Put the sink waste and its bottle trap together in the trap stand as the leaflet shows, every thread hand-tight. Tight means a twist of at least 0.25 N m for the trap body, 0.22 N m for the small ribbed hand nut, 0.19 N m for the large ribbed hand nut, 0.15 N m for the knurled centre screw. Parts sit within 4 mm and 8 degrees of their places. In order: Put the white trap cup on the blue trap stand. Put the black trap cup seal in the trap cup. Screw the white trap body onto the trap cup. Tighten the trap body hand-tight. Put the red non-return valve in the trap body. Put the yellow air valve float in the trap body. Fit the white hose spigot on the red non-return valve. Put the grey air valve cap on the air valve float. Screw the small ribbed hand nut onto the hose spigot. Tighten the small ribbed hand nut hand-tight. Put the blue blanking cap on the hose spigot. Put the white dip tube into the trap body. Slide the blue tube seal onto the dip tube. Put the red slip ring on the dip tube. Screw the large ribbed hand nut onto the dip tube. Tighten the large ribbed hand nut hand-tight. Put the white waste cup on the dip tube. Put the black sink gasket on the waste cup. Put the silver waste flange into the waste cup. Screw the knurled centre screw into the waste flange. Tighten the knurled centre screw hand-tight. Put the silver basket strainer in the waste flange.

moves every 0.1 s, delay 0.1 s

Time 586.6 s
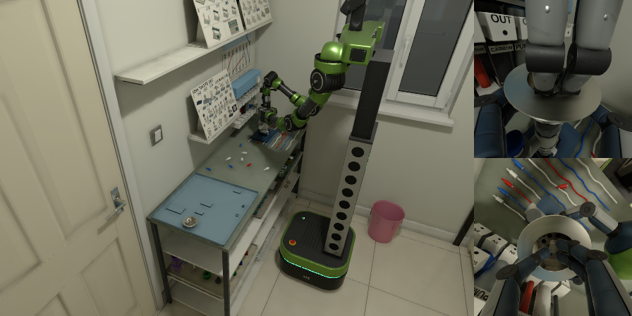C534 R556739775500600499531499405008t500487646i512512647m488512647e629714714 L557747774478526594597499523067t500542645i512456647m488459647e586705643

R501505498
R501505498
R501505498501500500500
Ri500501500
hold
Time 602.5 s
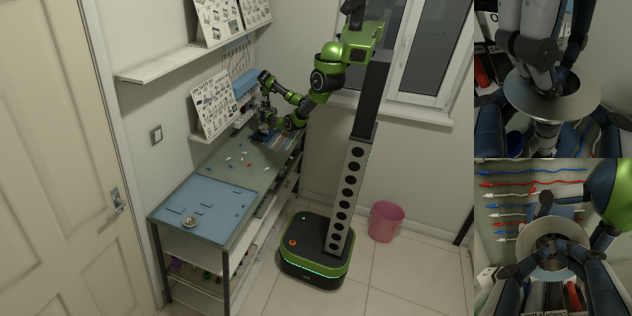C534 R556738775498600496460495408007t500486647i512511647m488510647e620709718 L557747775478526594597499523067t500541644i512455647m488459647e586705643

R501497499500489500500i500499500
R501498499
hold
hold
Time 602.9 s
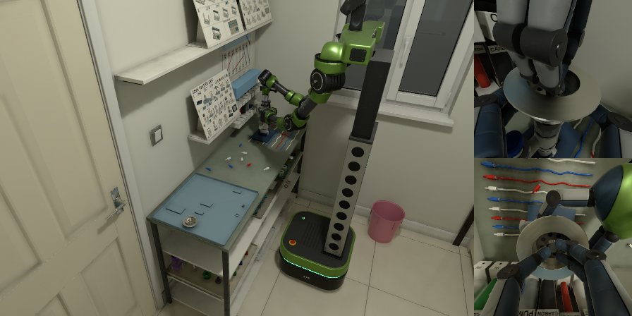C534 R556737775499600495471495405006t500488646i512511647m488511647e621710718 L557747775478526594597499523067t500541644i512455647m488459647e586705643

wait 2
R500501499
R500503499
R500504499
R500504499
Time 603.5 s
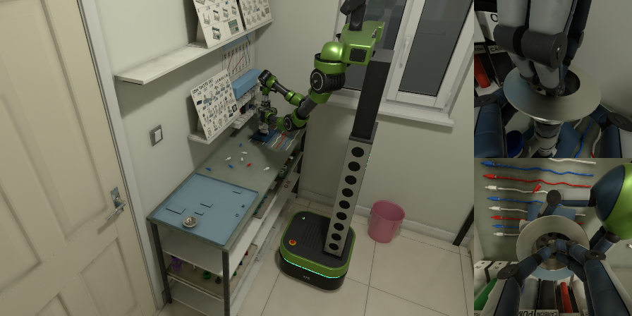C534 R556738775499600495471495404005t500488646i512510647m488511647e621710717 L557747775478526594597499523067t500541644i512455647m488459647e586705643

R501504499
R501504499
R501505498
R500505498
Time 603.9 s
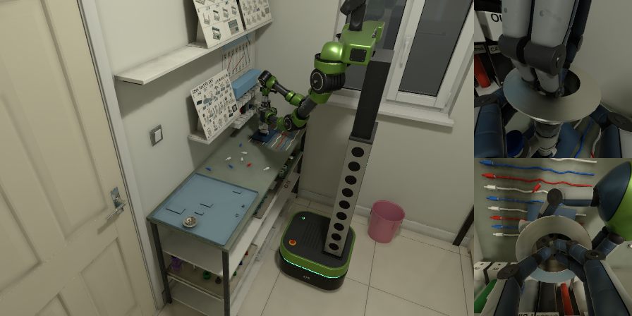C534 R556739776499600495471495404005t500488646i512510647m488510647e621710717 L557747775478527594597499523067t500541644i512455647m488459647e586705643

Ri500501500
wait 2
Rt500504500i500500499
hold
Rt500504500
Rt500505497i500495498m500495498
Rt500516491i500486494m500486494
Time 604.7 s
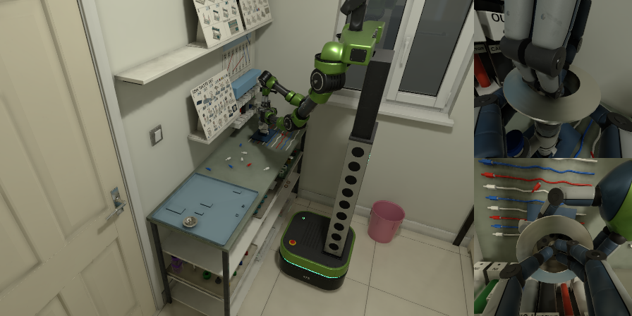C534 R556739776498600496471495404001t500492645i512511646m488511647e622710717 L557747774478526594597499523067t500541644i512455647m488459647e586705643

Rt500525484i500478489m500478489
Rt500526483i500477488m500477488
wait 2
R501504498500505500500
R501504498501510499500
R501503498501514499500
R500503498501515499500
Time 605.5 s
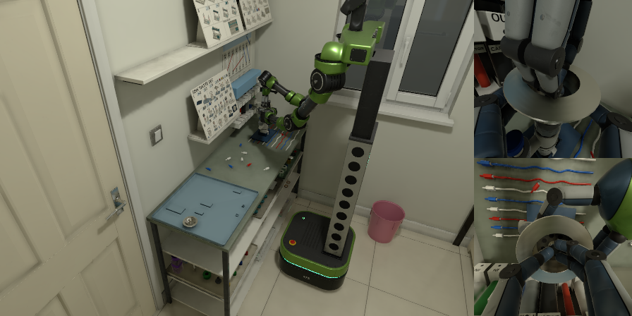C534 R556740776498600495467495406001t500492644i512510646m488510647e621710718 L557747774479526594597499523067t500541644i512455647m488459647e586705643

hold
R500503498500507500500
hold
hold
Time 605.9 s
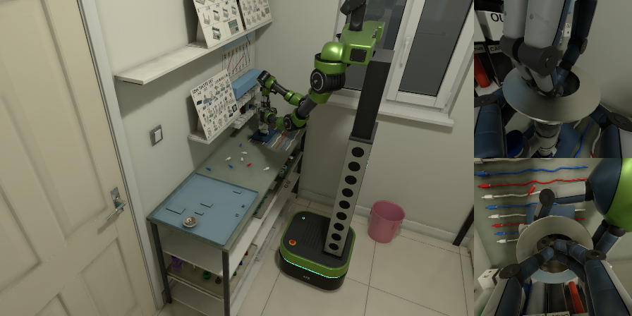C534 R556739776498600496457495410001t500492644i512510646m488511647e620709718 L557747774479526594598498522067t500541644i512455647m488459647e586705644

R500503498500502499500
hold
hold
R500499499500500500500
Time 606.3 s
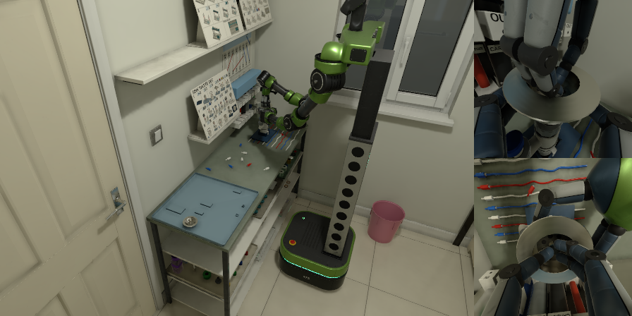C534 R557739776497600496456495410001t500493644i512510646m488511647e620709718 L557747775479526594598498522067t500541644i512455647m488459647e586705644

hold
hold
hold
hold
R501499498500500500500
